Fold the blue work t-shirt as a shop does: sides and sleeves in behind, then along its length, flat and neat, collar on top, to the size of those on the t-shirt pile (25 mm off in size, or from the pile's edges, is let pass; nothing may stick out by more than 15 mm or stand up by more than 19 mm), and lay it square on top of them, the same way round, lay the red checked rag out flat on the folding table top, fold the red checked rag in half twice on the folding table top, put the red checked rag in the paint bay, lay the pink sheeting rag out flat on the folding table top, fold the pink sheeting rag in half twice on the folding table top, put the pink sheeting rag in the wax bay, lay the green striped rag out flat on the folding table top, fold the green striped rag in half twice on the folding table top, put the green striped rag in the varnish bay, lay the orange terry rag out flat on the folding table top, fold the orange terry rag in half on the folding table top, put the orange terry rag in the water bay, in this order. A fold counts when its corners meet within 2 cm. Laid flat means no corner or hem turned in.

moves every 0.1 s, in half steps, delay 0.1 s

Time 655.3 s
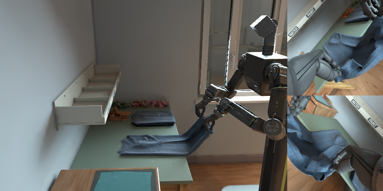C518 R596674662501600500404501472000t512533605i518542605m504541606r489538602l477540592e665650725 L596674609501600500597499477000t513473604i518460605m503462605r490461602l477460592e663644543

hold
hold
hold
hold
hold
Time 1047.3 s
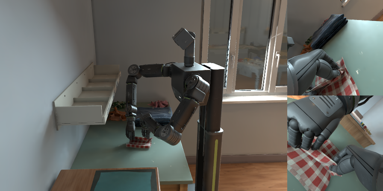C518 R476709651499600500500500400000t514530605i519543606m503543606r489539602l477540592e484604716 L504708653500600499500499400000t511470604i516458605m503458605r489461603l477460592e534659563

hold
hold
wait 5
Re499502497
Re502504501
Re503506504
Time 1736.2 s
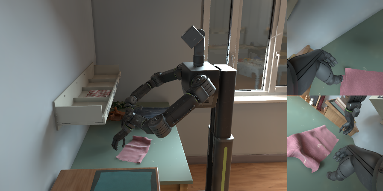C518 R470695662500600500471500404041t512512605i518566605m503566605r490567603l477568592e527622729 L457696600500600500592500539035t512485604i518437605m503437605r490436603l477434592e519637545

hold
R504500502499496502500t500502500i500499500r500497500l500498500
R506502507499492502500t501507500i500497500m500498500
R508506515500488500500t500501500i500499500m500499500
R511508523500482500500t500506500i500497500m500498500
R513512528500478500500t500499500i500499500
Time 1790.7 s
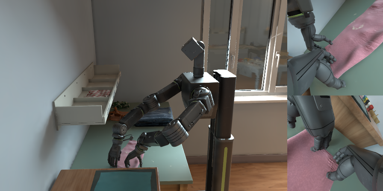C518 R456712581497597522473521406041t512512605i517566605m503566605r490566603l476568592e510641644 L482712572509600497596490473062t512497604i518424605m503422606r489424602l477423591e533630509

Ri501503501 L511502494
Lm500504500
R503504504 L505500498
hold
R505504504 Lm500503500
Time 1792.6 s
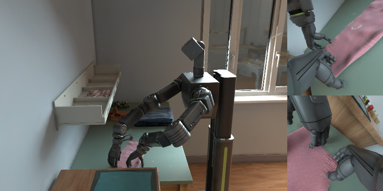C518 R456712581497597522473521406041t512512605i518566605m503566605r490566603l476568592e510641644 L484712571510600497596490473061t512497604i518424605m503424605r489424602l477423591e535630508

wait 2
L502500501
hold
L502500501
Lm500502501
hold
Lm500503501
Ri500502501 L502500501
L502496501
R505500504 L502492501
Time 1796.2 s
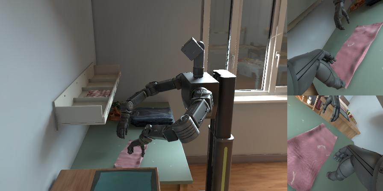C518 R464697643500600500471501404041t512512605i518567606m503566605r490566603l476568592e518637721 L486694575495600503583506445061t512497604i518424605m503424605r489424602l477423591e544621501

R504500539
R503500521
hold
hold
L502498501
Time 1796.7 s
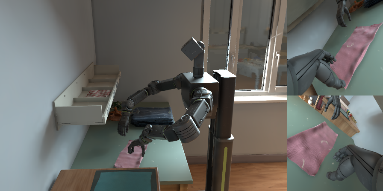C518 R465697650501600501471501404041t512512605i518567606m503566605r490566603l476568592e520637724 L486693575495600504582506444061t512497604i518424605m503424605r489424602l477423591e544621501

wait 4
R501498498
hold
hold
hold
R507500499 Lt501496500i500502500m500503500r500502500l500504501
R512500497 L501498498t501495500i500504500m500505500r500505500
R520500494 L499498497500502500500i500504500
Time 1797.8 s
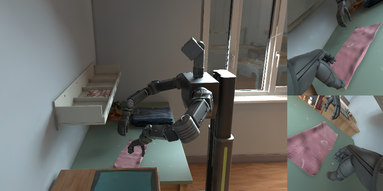C518 R465697649501600501471501404041t512512605i518567606m503566605r490566603l476568592e520637724 L486693575495600504582506444058t512496604i518425605m503425605r490425602l477425592e544621501

R527502490499498502500 L498498495498504499500i500501500m500501500l500501500
R534504485 L495498491498506499500t500492500i500503500m500502500
R541508479500496500500 L494498489498508499500t500499500i500502500m500501500
R543514478 L492498485498510499500e496482500
R543518478500496500500 L492498483498512499500e492478503
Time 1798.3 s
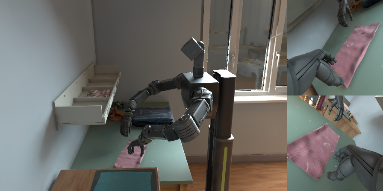C518 R471698647500600501472501404041t512512605i518567606m503566605r490566603l476568592e522638725 L485693574496600503580505441048t513489604i517429605m503429605r490429602l477427592e544620501

R541520479 L491498481498514499500e492476503
R540524481 L490498480499516497500e493474501
R538528485 L487498476497520496500e492480503
R536532488 L481498474497522496500
R530536492 L480496471496522498500e491486505
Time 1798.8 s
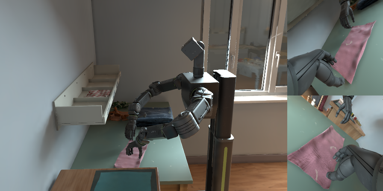C518 R479704643500600501473501404041t512512605i518567606m503566605r490566603l476568592e523641725 L482693569498600502572503430050t513492604i517429605m503429605r489429602l477427592e543615501

R525538494 L479496470496522498500e495490502
R520538496 L482496472496522498500e494500504
R514534498 L485498475496520498500e494502504
R510528498 L489498482496516498500e494504504
R506520501 L490498489498512499500
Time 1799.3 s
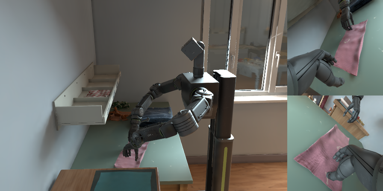C518 R483711642500600501473501404041t512512605i518567606m503566605r490566603l476568592e524644724 L479693564500600500562500421050t513492604i517429605m503429605r489429602l477427592e542614502

hold
L498496499500504500500
hold
L502498501
hold
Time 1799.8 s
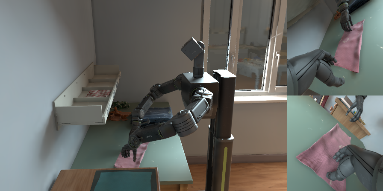C518 R483713642500600501473501404041t512512605i518567606m503566605r490566603l476568592e525645724 L477693562500600499558500419050t513492604i517429605m503429605r489429602l477427592e542614502

hold
R503500499
R503504499
R503506499
R502508501
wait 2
R504506502m500501500
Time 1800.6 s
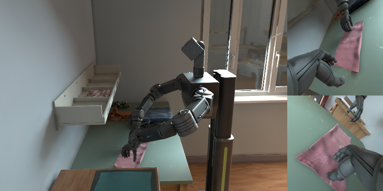C518 R483713641500600500473500404042t512512605i518566606m503566605r490566603l476568592e525645723 L478693562500600499558500419050t513492604i517429605m503429605r489429602l477427592e542614502

hold
Rt501501500
hold
Rt501502500i500500499
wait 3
Ri500500501r500499500l500499500
R501504498t501505500i500496501m500496501r500494500l500494500
R499504493
R499504488t500505500i500495500m500495500r500494500l500494500
R498506486t500505500i500494500m500495500r500494500l500494500
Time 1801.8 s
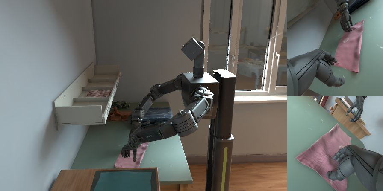C518 R483713641500600501473501404035t513515605i518562605m503562605r490561603l476562592e524645723 L478693562500600499558500419050t513492604i517429605m503429605r489429602l477427592e542614502

R498504486i500495500m500495500r500494500l500495500
R498504486t500505500i500495500m500495500r500494500l501494500
R499504488t500505500i500495500m500495500r500494499l501495500
Rt501506500i500495500m500495500r500494499l500495500
Rt501506500i500496500m500495500r500494500l500495500
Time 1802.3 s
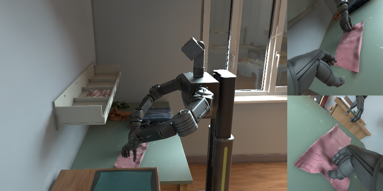C518 R482713638500600501473501404025t512517605i517554605m503555605r490552602l477554592e523646721 L478693562500600499558500419050t513492604i517429605m503429605r489429602l477427592e542614502

Rt501507500i500495500m500495500l500495500
Rt501508500i500495500m500495500r500495500l500495500
Rt500508499i500495500m500495500r500495500l500495500
Rt500508499i500495500m500495500r500495500l500495500
Rt500508499i500495500m500495500r500495500l500495500
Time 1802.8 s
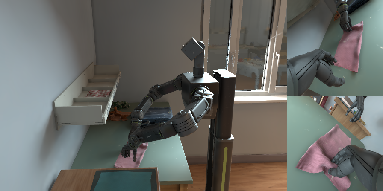C518 R482713638500600501473501404011t512524605i517547606m503548606r490544602l477546592e523646721 L478693562500600499558500419050t513492604i517429605m503429605r489429602l477427592e542614502

Ri500494500m500494500r500494500l500495500
R502504501t501502500i500494499m500494500l500495500
Ri500493498m500494499
Rt501505499i500496499m500497499
Rt502515496i499492497m500497498
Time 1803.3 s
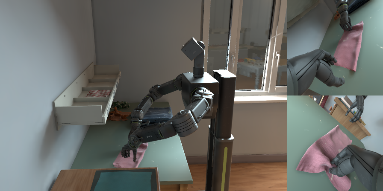C518 R482713638500600501473501404003t511525605i518541605m503541605r490538603l476540592e523646721 L478693562500600500558500419050t513492604i517429605m503429605r489429602l477427592e542614502

Rt503523492i498489495m501496497
Rt504527489i498486494m501495497
hold
hold
hold
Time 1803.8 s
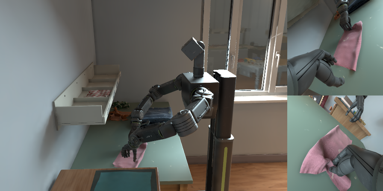C518 R482713638500600501473501404000t512528605i518540605m504541605r489539603l476540592e523646721 L478693562500600499558500419050t513492604i517429605m503429605r489429602l477427592e542614502

hold
R502502501t503524490i498488494
R502500501t503524491
Rt503523492i498488495
R503498499
R503496499t502522492
R501494498
R501490498
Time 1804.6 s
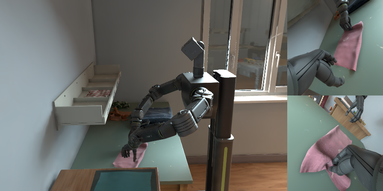C518 R482712638500600501473501404000t512529605i518541605m504541605r489539603l476540592e523646721 L477693562500600499558500419050t513492604i517429605m503429605r489429602l477427592e542614502

R501486498t503521492
R501484498
R501480498i499488495m500494498
R502478496
R500474496
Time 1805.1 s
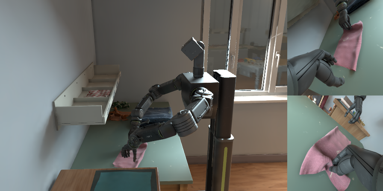C518 R482709637500600501473501404000t511529605i515541605m504541606r489539603l476540592e522645721 L477693562500600500558500419050t513492604i517429605m503429605r489429602l477427592e542614502

R498474495
R500480496
hold
hold
hold
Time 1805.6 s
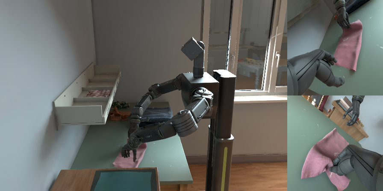C518 R482706636500600501473501404000t511528605i514541605m504541606r489539603l476540592e522644721 L477693562500600500558500419050t513492604i517429605m503429605r489429602l477427592e542614502

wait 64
R501496498
R500494496
R499488488497498501500
R499484484
R498480477
R497480474
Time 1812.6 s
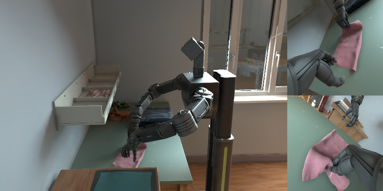C518 R481703633500600500474499403000t511528605i514541605m504541606r489539603l476540592e520643720 L477693562500600499558500419050t513492604i517429605m503429605r489429602l477427592e542614502

R494478471
R494478471
R493476468
R492478470
R492480470
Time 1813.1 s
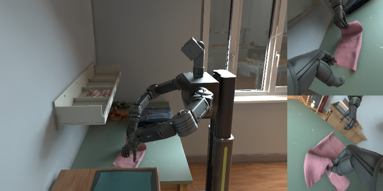C518 R480700627500600500474500403000t511528605i514541605m504541606r489539603l476540592e517643716 L477693562500600499558500419050t513492604i517429605m503429605r489429602l477427592e542614502

R492482470
R491484467
R492484465
R493486464
R495490464
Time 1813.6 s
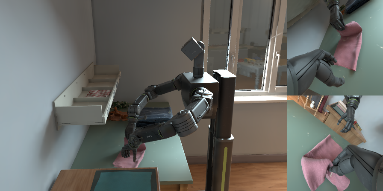C518 R478696620500600500474500403000t511528605i514541605m504541606r489539603l476540592e513643710 L477693562500600499558500419050t513492604i517429605m503429605r489429602l477427592e542614502

R495492464
R494494466
R492494465
R490496464e482496463
R489496462
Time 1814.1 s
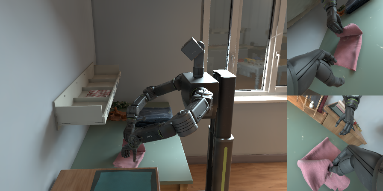C518 R476695613500600500474500403000t511528605i514541605m504541606r489539603l476540592e510643703 L477693562500600499558500419050t513492604i517429605m503429605r489429602l477427592e542614502

R491498463
R492502465
R493506468
R494508471
R495510473
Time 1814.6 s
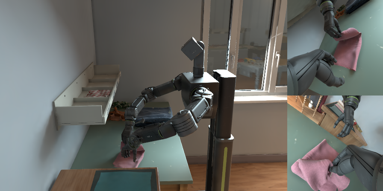C518 R474696605500600500474500403000t511528605i514541605m504541606r489539603l476540592e508644696 L477693562500600500558500419050t513492604i517429605m503429605r489429602l477427592e542614502

R496508480
R498508486
hold
hold
hold
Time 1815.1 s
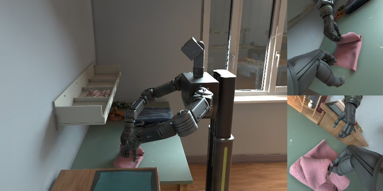C518 R473698602500600500474500403000t511528605i514541605m504541606r489539603l476540592e507645692 L477693562500600500558500419050t513492604i517429605m503429605r490429602l477427592e542614502

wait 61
R502500501
R501502498500502500500
R501504494500504500500
R500506491500506500500
R499510488500508500500
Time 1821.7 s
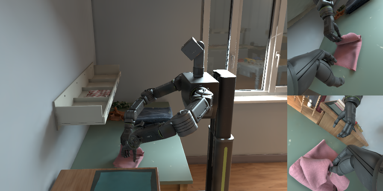C518 R472699601500600500472500404000t511528605i514541605m504541606r489539603l476540592e507645691 L477693562500600500558500419050t513492604i517429605m503429605r489429602l477427592e542614502

R496514485500508500500
R497516483500510500500
R495518482500510500500
R497518483500510500500
R496518485500510500500
